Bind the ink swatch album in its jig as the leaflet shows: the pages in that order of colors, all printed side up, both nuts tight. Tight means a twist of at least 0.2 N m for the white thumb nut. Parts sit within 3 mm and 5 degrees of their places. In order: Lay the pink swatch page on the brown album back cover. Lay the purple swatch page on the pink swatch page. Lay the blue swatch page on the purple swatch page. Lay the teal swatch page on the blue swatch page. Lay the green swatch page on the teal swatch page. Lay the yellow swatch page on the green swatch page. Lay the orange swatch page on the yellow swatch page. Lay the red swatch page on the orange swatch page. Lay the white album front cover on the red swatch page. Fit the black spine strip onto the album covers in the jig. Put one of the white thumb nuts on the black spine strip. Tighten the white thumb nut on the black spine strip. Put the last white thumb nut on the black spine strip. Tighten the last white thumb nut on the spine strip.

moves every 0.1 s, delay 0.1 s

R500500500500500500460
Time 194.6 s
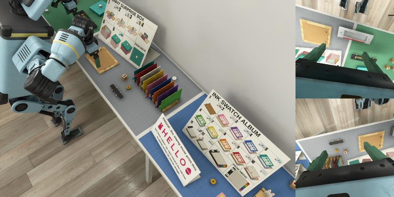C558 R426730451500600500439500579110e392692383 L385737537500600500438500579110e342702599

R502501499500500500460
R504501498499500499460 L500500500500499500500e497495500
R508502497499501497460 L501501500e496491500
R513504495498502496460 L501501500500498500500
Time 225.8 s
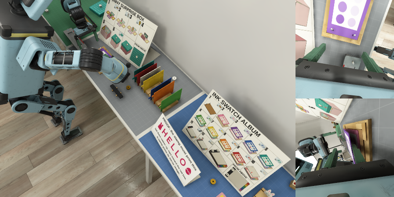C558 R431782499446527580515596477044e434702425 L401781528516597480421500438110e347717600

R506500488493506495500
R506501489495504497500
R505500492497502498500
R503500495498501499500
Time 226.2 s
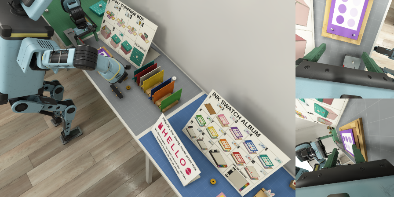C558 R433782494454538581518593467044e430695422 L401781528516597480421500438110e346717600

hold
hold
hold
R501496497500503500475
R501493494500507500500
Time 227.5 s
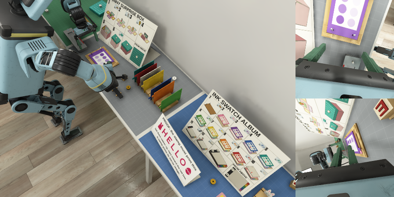C558 R441771477489535593509593466019e413686405 L401781528516597479421500438110e346717600

R523493468507511488500
R523495469506510486500
R522496471505509485500
R522497472504508485500
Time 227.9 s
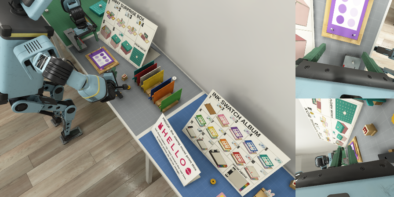C558 R450768463511526596521594472019e407688396 L401781528516597480421500438110e346717600

R521498474503508484500
R520499475503508484500
R518500477502508484500
R517501478500508484500
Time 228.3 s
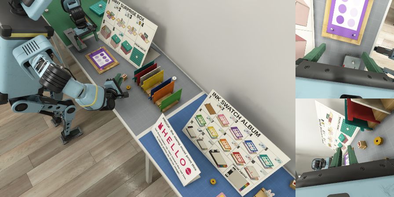C558 R459767452527516595539588474019e404692391 L401781528516597480421500438110e346717600

R517501479499508484500
R517501480499508483500
R516502481498508483500
R515503482497508484500
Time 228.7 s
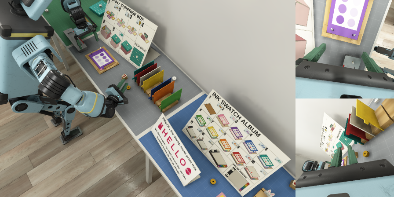C558 R467767442541509591556576468019e403697387 L401781528516597480421500438110e346717600

R515503483496508485500
R515503484495508485500e497511493
R514504485494508485500
R513504486493508485500
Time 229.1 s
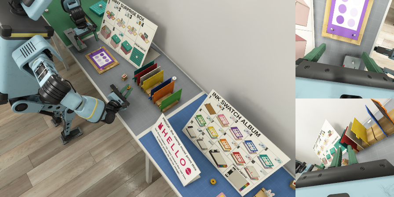C558 R473768435552503585567560456019e402702384 L401781528516597480421500438110e346717600

R513504486492508486500
R513505487491508487500
R513505487490509487500
R512506488489509488500
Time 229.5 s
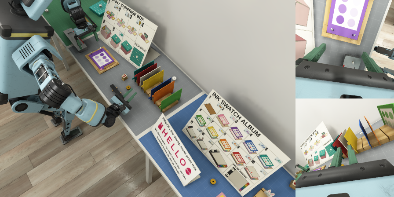C558 R479770429562500578572538442019e402706382 L401781528516597480421500438110e346717600

R512507489489509489500
R513507490489509489500
R514507492489509490500
R516508494489509491500
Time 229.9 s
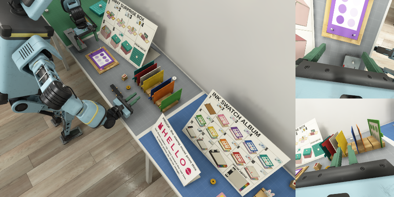C558 R484773424572500569568515429019e402708382 L401781528516597480421500438110e346717600

R523508502493508493500
R529508510496506496500
R528506514
R523502514
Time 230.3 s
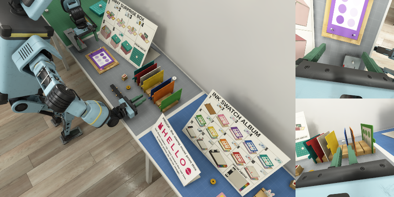C558 R494776425580500561561500420019e405714382 L401781528516597480421500438110e346717600

R518500513
R515500512
R513500510
R510500508
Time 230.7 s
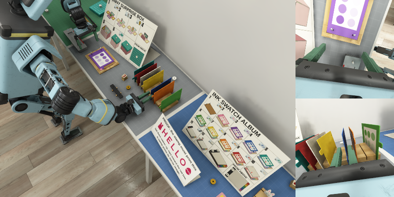C558 R502777430580500560560500420019e408720383 L401781528516597480421500438110e347717600

R508500506
R505500504
R503500502
hold
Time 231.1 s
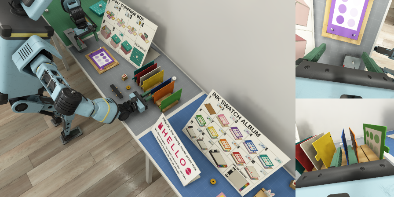C558 R506777433580500560560500420019e410723383 L401781528516597480421500438110e347717600

hold
hold
R499500500500500500481
hold
R500500500
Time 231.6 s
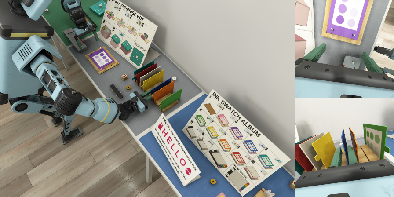C558 R506777433580500560560500420012e410723383 L401781528516597480421500438110e347717600

hold
hold
hold
R500496500
R500491500
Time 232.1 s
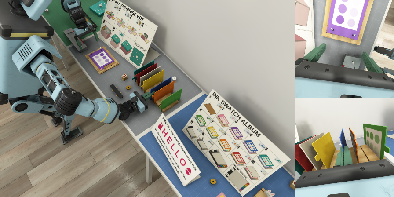C558 R506777433580500560560500420001e410723383 L401781528516597480421500438110e347717600

R499482501
R498475500
R495467497e486478495
R492461493
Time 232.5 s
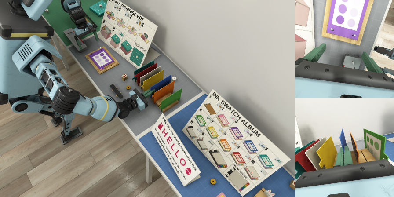C558 R506770433580500560560500420001e408718382 L401781528516597480421500438110e347717600

R487457490
R484456490
R482458493502498501500
R481463497504496503500
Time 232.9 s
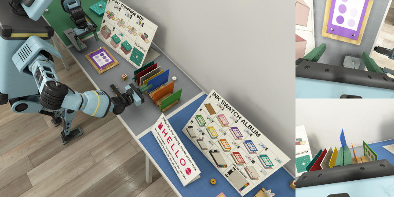C558 R501753430580500560560500420001e398704381 L401781528516597480421500438110e347717600

R480477505507493506500
R479490513509490508500
R480497517510488509500
R481499518510488510500
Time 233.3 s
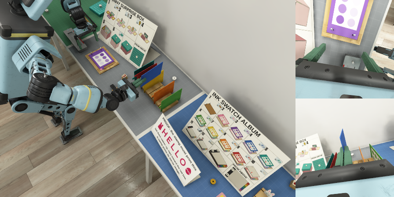C558 R492742431574501567567512426001e392694382 L401781528516597480421500438110e346717600

R481500518509488510500
R481500517509488510500
R482501518508488510500
R482502518508488511500
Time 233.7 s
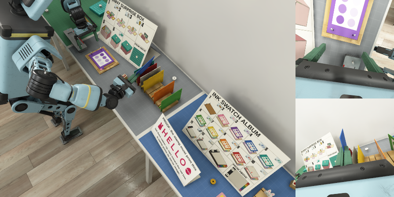C558 R484741439561500579575532442001e392692384 L401781528516597480421500438110e347717600

R481502517507488512500
R481502517506488512500
R481502517506488512500e505500502
R482503517506488512500
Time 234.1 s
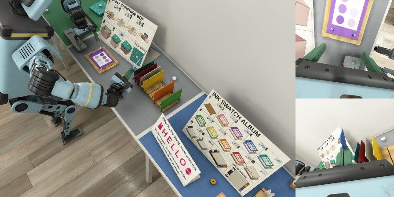C558 R476742446546501589577550460001e395690386 L401781528516597480421500438110e347717600

R482503517506488512500
R482504518505488512500
R482504517504488513500
R482504517503488513500
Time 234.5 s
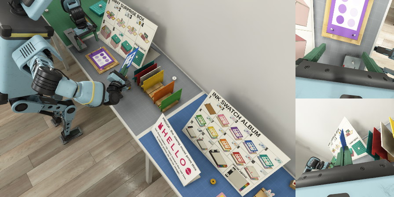C558 R468744454530500596571566478001e398691387 L401781528516597480421500438110e347717600

R482504517502488513500
R482505517502488513500
R483506517501488513500
R483506517500488513500
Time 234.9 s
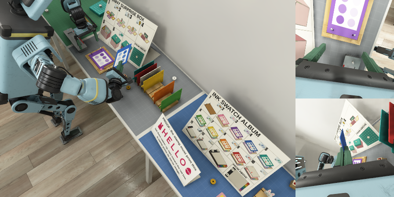C558 R460746461512500599559580493001e402691390 L401781528516597480421500438110e347717600

R483506517500488513500
R483507517499488513500
R483507517498487512500
R483508517497487512500
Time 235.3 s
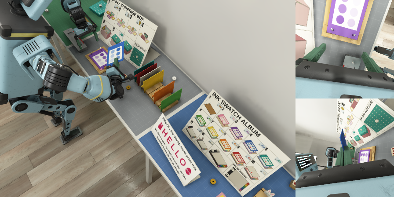C558 R453748469494501600543590502001e407692393 L401781528516597480421500438110e347717600

R483509517496488512500
R483509518495488512500
R483509518494487511500e513506509
R483511518493487510500
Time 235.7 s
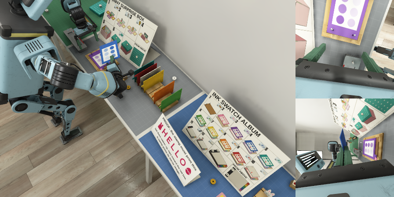C558 R446752476475504597526597503001e413694397 L401781528516597480421500438110e347717600

R483513519492487509500
R482515521491487508500
R482518523490487506500e522497531
R481522525490487504500e524496540
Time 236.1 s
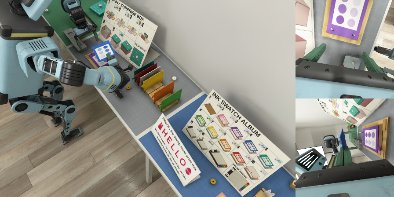C558 R438758485456510589512599495001e419697403 L401781528516597480421500438110e347717600

R483527527492489501500
R486530526494492499500
R491527521497496498500
R495523515498499498500
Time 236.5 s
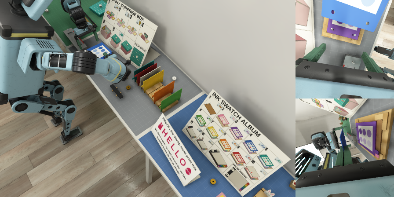C558 R431769496441519579511598485001e429698418 L401781528516597480421500438110e347717600

R499517509
R500511505
R500505502
hold
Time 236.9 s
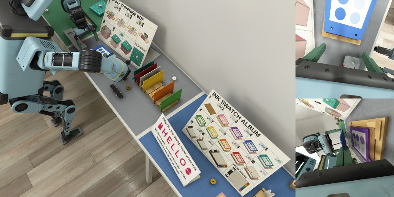C558 R429776501441521578513598483001e433702423 L401781528516597480421500438110e347717600

hold
R500501500500501500500
R501502500
R501503500
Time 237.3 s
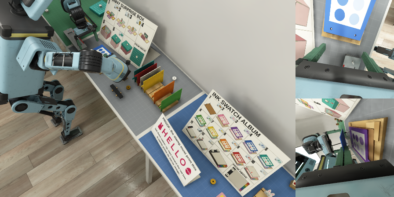C558 R429777501441521578513598483001e433703423 L401781528516597480421500438110e347717600

R500503500
R500504500
R500505500
R500505501
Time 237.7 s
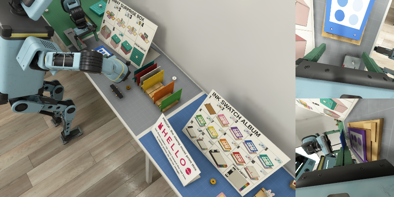C558 R429779501441521578513598483001e434704423 L401781528516597480421500438110e347717600

R500505501
R500505500
R500505500
hold
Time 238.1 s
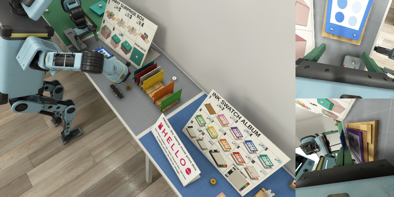C558 R429781501441521578513598483001e435705424 L401781528516597480421500438110e347717600

hold
R500500500
hold
R500500500500500500539
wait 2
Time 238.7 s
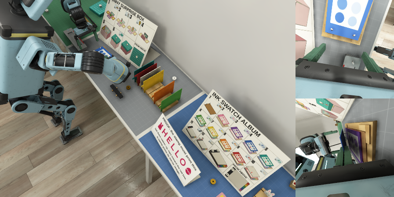C558 R429781501441521578513598483005e435706424 L401781528516597480421500438110e347717600

hold
hold
hold
hold
R501500498499501499500
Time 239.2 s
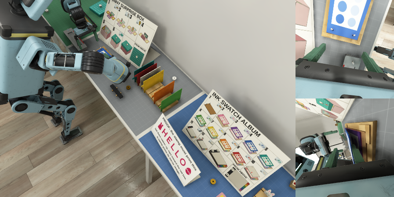C558 R429781501441521578513598483040e435706424 L401781528516597480421500438110e347717600

R502500496497503498500e497490500
R504500493494505497500e494482503
R505500491493506495500
R507501489492507495500
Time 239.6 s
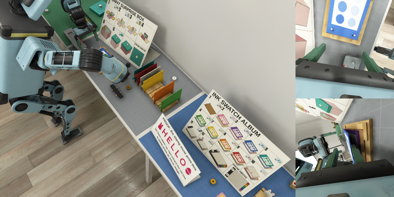C558 R431782499447528580515596476040e433702424 L401781528516597480421500438110e346717600

R507500487493506495500
R506500488494504497500
R505500492497503498500
hold
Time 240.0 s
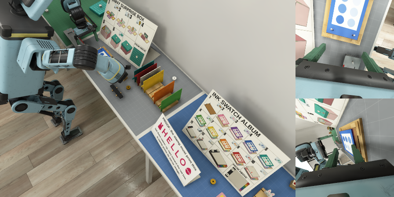C558 R433781494455538581518592466040e429695422 L401781528516597480421500438110e347717600

hold
R500500500
hold
R500500499499500500478
R500497497499503500500
R499493496500506500500
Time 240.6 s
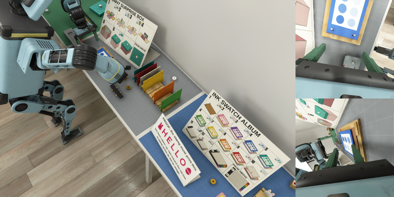C558 R434781493456539581519592466036e429694421 L401781528516597480421500438110e347717600

R499489494500509500500
R500487491500511500500
R502485488501514500500
R504484484502516501500
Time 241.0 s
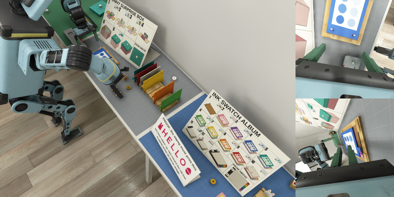C558 R434777491466539586514592463018e423690416 L401781528516597480421500438110e347717600

R507485482504517501500
R509487481506518501500
R511489480507517500500
R512490480508516499500
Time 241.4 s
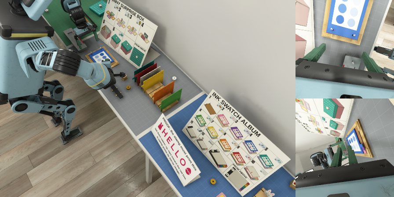C558 R436771483489534593504594466018e413686405 L401781528516597479421500438110e346717600

R513492480508515496500
R514494481508514493500
R514495482507513489500
R513496483506511487500
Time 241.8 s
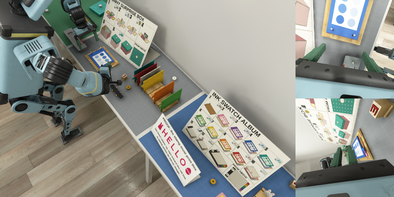C558 R442767474512523597503597477018e407688396 L401781528516597480421500438110e346717600

R512498484505510486500
R512500485503510485500
R511501487502510484500
R510501489500509484500
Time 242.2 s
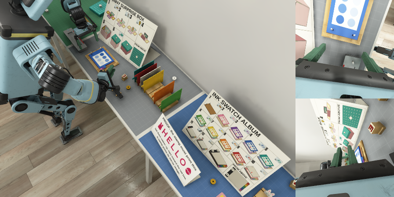C558 R447766467531511594520596482018e403693390 L401781528516597480421500438110e346717600

R510501490499508484500
R510502490497508484500
R509503490496508484500
R509503490495508484500
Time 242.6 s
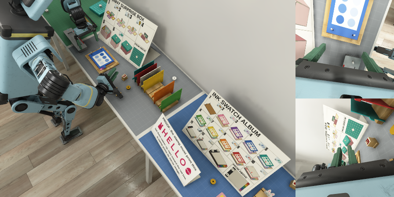C558 R452767463544504590540589477018e402697386 L401781528516597480421500438110e347717600

R509504491493508485500
R508505492492508485500
R507505493491508486500
R507504494491508487500
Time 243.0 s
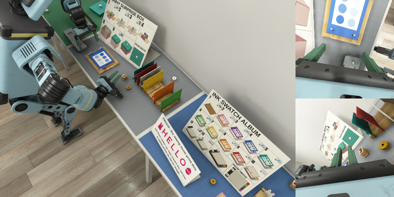C558 R455769459555501584555575463018e402700385 L401781528516597480421500438110e347717600

R507505494490508487500
R507505494489507487500
R507505494489507487500
R507505495489507487500
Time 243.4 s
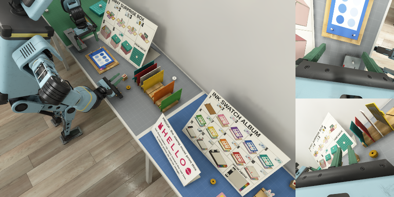C558 R458771456564501577563556446018e402703384 L401781528516597480421500438110e347717600

R507505496488507487500
R507505497488507488500
R507505497488507488500
R507505498487507489500
